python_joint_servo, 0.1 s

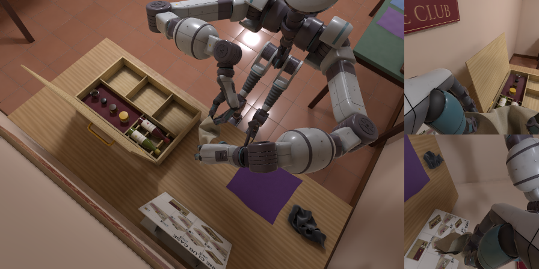R joints 113 41 -68 121 57 -69 -11, 710 -12 1286, 74 -17 -65, 23 97 1, 0, tips 21 49 154, 30 65 155, 6 65 155. L joints 122 34 -79 71 117 -70 4, 830 50 1302, -29 -32 -90, -73 68 0, 0, tips 21 -50 151, 30 -69 153, 6 -68 153. Torso joints 483. Base. Camera 1155 171 2197, -37 -18 -91, -59 81 8
right.servo_j([1.964, 0.714, -1.193, 2.115, 0.991, -1.205, -0.187])
right.gripper.move(0.000)
right.move_thumb(0.021, 0.049, 0.154)
right.move_index(0.030, 0.065, 0.155)
right.move_middle(0.006, 0.065, 0.155)
left.servo_j([2.124, 0.588, -1.383, 1.242, 2.033, -1.229, 0.067])
left.gripper.move(0.000)
left.move_thumb(0.021, -0.050, 0.151)
left.move_index(0.030, -0.069, 0.153)
left.move_middle(0.006, -0.068, 0.153)
torso.move(0.483)
base.move(0.000, 0.000, 0.000)

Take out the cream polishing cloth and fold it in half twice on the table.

right.servo_j([1.987, 0.691, -1.164, 2.050, 1.140, -1.255, -0.173])
right.move_thumb(0.022, 0.065, 0.149)
right.move_index(0.029, 0.055, 0.152)
right.move_middle(0.006, 0.059, 0.152)
left.servo_j([2.100, 0.598, -1.373, 1.249, 2.047, -1.223, 0.066])
left.move_thumb(0.023, -0.056, 0.149)
left.move_index(0.030, -0.064, 0.152)
left.move_middle(0.006, -0.068, 0.152)
